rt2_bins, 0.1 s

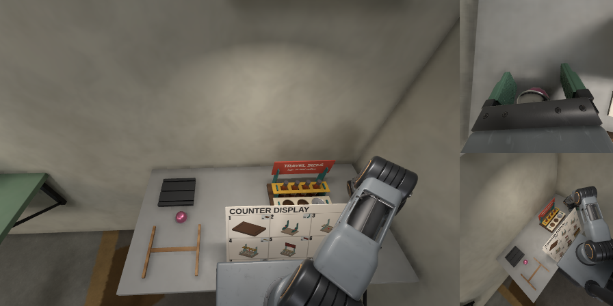R 317 -386 805, -60 -17 -78, -29 96 1, 80. Base. Camera 19 164 1620, 68 -2 -73, -3 -100 0

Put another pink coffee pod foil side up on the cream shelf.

0 128 128 128 128 128 128 33 128 128 128
